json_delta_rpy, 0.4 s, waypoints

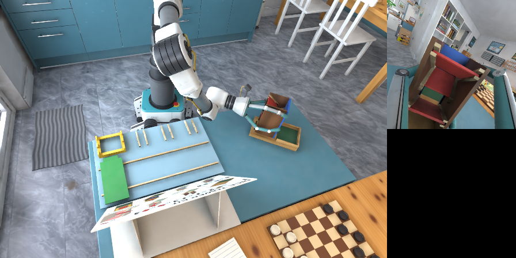R 503 -595 877, 91 -42 0, -42 -91 -1, 91, tips 0 -63 204, 39 25 199, -38 26 199. Base. Camera 47 -1192 1572, 10 61 -78, 99 -7 7

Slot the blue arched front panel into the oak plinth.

{"arm": {"position": {"x": 0.0, "y": 0.2, "z": -0.3}, "rotation": {"roll": 0.1, "pitch": 0.0, "yaw": 0.0}, "grip": 0.77, "thumb": {"thumb_x": 0.0, "thumb_y": -16.9, "thumb_z": 0.4}, "index": {"index_x": 21.7, "index_y": 12.0, "index_z": -0.6}, "middle": {"middle_x": -22.7, "middle_y": 12.0, "middle_z": -0.6}}, "base": {"forward": 0.1, "left": 0.1, "turn_left": 0.0}}
